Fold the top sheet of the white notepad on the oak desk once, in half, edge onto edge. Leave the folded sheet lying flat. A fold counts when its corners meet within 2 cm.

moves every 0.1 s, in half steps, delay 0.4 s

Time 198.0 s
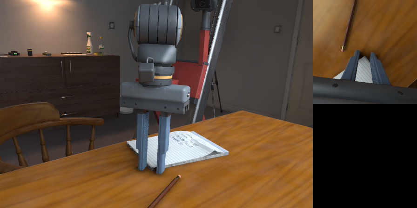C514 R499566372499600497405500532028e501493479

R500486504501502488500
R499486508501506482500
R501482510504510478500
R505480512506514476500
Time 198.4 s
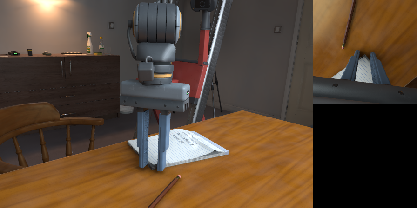C514 R499565372500600498405501533028e501492480

R505482514506518476500
R507480517508520477500
R508484519512522477500
R512492523516524477500
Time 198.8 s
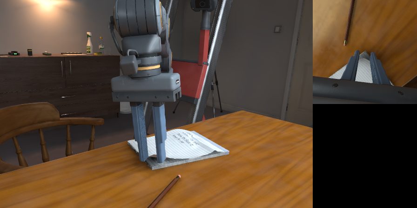C514 R500561374516599500409515540028e496491480

R510496519513518485500
R503500508507508493500
hold
hold
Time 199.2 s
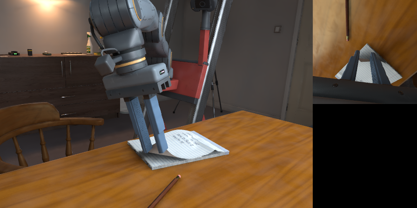C514 R501558378531595503419525554028e492490481

R502500502502500500510
R503502506506506499500
R505504510510512495500
R505504512513514493500
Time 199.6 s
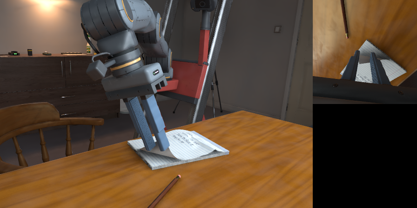C514 R502558380536593505424526560028e490491481

R507504515513514493526
R508506523518518496500
R509510533526522498518
R511514537528522498500
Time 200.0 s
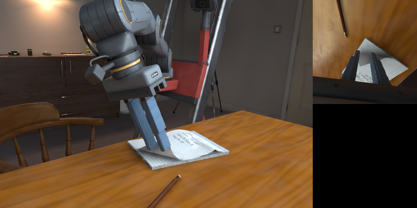C514 R503558381539592508429525565033e490492480

R511510537526518500517
R511506537522514502500
R513504535516514503514
R515500533510514505500
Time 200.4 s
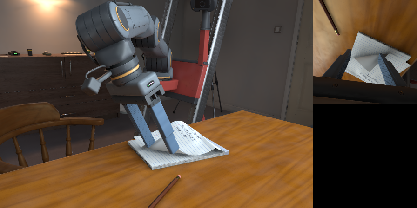C514 R505560387543589516440515578072e489494480

R518500530506514504506
R522490524497510510500
R526478520491506517500
R529472516488502525500
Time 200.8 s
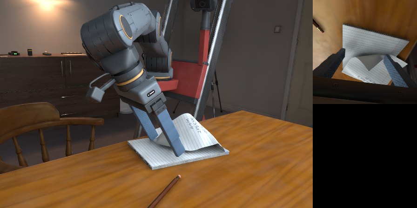C514 R508562395544587524451501587103e490486482

R525478512485500531500
R523484512483500531500
R521492512486500529500
R512506505488500527500
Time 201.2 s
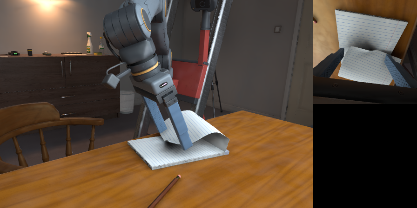C514 R513559400537591518456500590110e494473488

R504514500488500523500
R500510500493500515500
hold
hold
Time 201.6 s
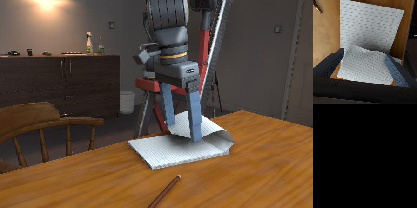C514 R518557402513599506456500590110e505457499

hold
hold
hold
hold
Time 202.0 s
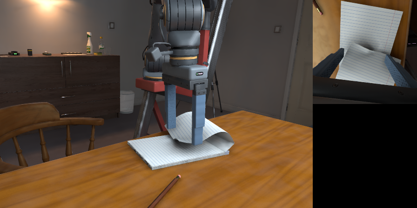C514 R518559402506600503456500590110e508455500

R489500493500500498493
R475498484
R464498477
R458498472
R450500468
R447500465
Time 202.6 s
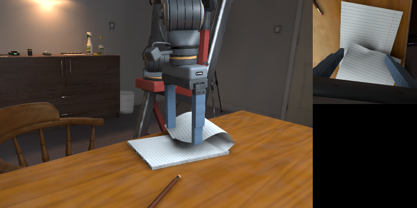C514 R517558402506600503456500590110e507456500

R445500467
R444498469
R446496471
R448492474
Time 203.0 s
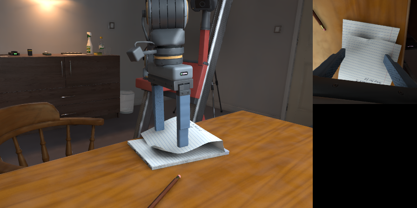C514 R507558395507600504456500590103e501463494

R451486480
R457482486
R474488494
hold
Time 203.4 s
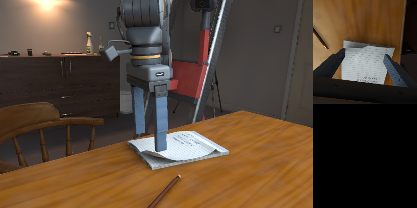C514 R496558389507600503456500590103e497469490

hold
hold
R507506491495498486460
R513510483492494471460
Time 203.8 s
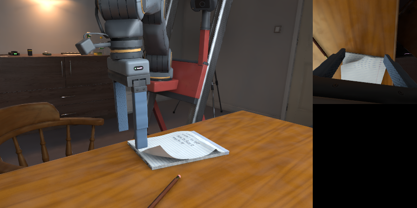C514 R487555385507600503456500590103e493474488

R514512481493494467460
R518512481491494465500
R516512481491494465500
R516510481491492465460
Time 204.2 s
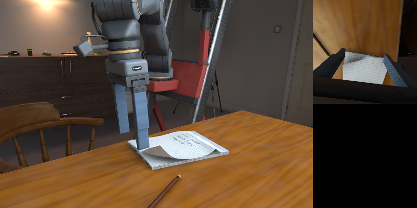C514 R488556384514599501455505589103e492475488

R516512481491492467460
R516510481491494467460
R516508481491494465460
R515508483493494465500
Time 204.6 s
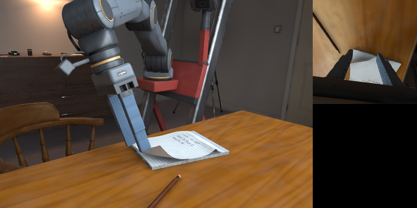C514 R492559379542591496454525585063e483483485

R520506498498494474460
R525502510501494482500
R525498516505494492500
R521502518506492502500
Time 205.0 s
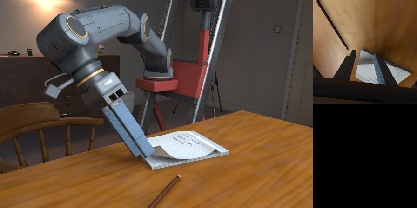C514 R496560375563577493458541581025e477496482

R520500520505492506500
R518500520507492507500
R516500521509492507500
R516502521510494505500
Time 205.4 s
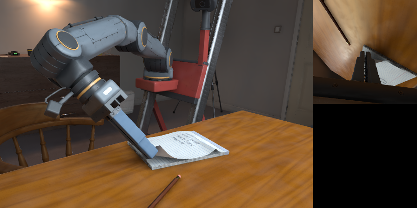C514 R500561378569573498458543580003e477498481

R511500515506496502500
hold
hold
hold
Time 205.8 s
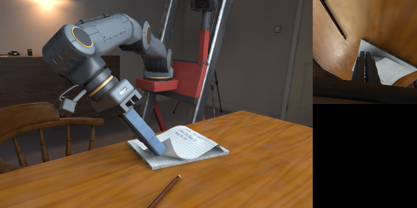C514 R504561382565576506451536580003e480498480

hold
R489498487496504496500
R480496476491508493500
R470496473490512499500
R470490473494514503500
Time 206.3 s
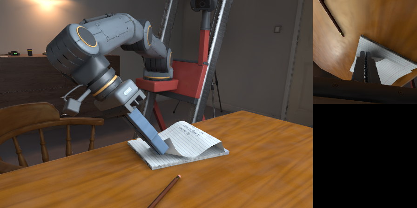C514 R505561383564576508450534580003e481497480

R471490484507524507500
R476490494522534506511
R484484503530544506500
R488490505536554507523
